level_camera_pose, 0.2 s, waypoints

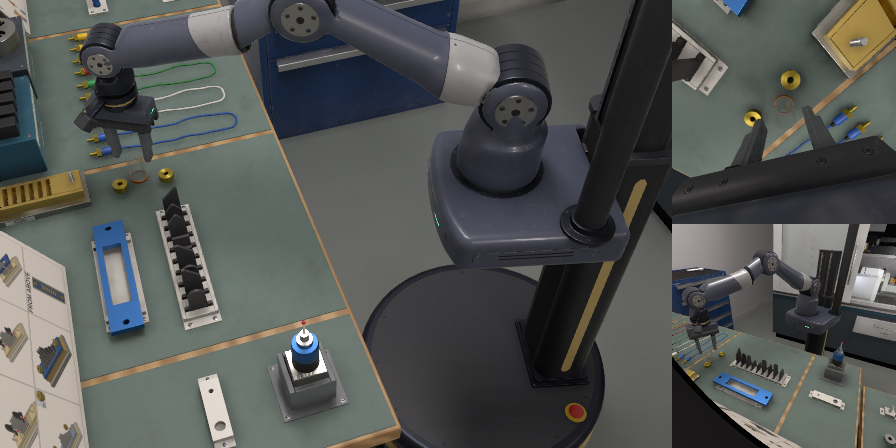R -372 986 1048, 0 100 0, -98 -1 18, 48. Base. Camera 1054, 0 75 66, 100 0 0
R407747512500600500402499518048 B500500500

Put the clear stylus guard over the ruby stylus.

R407750512499600500402499519048 B501500500
